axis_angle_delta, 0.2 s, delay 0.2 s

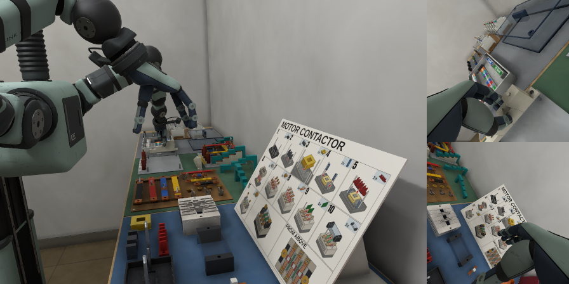R 368 -294 304, -1 0 -100, 95 30 0, 81, tips 13 -10 103, 18 89 104, 3 90 105, -11 90 102. L 361 558 69, 0 0 -100, 3 -100 0, 13, tips 13 -25 104, 19 -51 105, 5 -51 105, -9 -36 47. Base. Camera 369 -831 394, 16 96 -23, 98 -18 -4

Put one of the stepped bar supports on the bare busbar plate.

right position: 0.0 -0.1 0.0; rotation: 1.00 -0.02 0.00 0.1
left position: -0.2 0.1 -0.2; rotation: 0.58 0.03 0.82 0.8; gripper: 0.0; thumb: 0.2 -1.8 -0.7; index: -0.1 1.0 -0.3; middle: 0.0 0.9 -0.4; ring: 0.0 0.0 0.0
